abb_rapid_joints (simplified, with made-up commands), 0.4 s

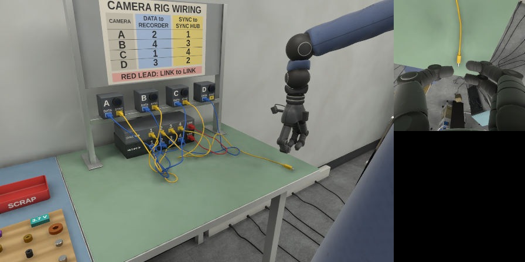R joints 111 60 -129 119 -70 2 -136, 600 -416 877, -7 -1 -100, 20 -98 0, 22, tips 0 -23 159, 15 22 160, -15 22 160. Torso joints 713. Base. Camera 63 336 1296, 78 -50 -38, -53 -85 2
MoveAbsJ [111.0,59.6,-129.2,118.8,-69.8,1.8,-136.0], v10, fine, tool0;
g_MoveTo 22.0;
Set_thumb [0.0,-22.8,158.9];
Set_index [15.2,22.0,160.2];
Set_middle [-15.2,21.5,159.8];
Set_torso [713.1];
Set_base [0.0,0.0,0.0];

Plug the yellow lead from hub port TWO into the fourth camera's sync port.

MoveAbsJ [109.3,59.5,-129.5,118.4,-68.6,0.3,-137.0], v50, fine, tool0;
g_MoveTo 21.9;
Set_thumb [0.0,-22.9,159.0];
Set_index [15.2,21.7,159.7];
Set_middle [-15.2,21.0,159.7];
Set_base [0.1,0.0,0.0];
